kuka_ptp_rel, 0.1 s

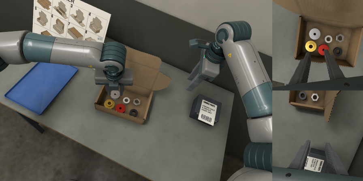R joints 96 45 -80 74 -87 103 -56, 698 -374 239, -1 5 -100, 100 -7 -1, 42. L joints 94 6 -89 87 -93 88 -85, 617 -87 156, 12 -3 -99, 22 -97 6, 37. Torso joints 660. Camera 266 -156 806, 51 -2 -86, 20 -97 14

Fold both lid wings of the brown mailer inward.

R: PTP_REL {A1 0.06, A2 -0.44, A3 -0.01, A4 -0.25, A5 0.05, A6 0.13, A7 0.29}
R: GRIP(38.0)
L: PTP_REL {A1 0.01, A2 1.56, A3 0.52, A4 0.92, A5 0.46, A6 -0.04, A7 2.79}
L: GRIP(36.6)
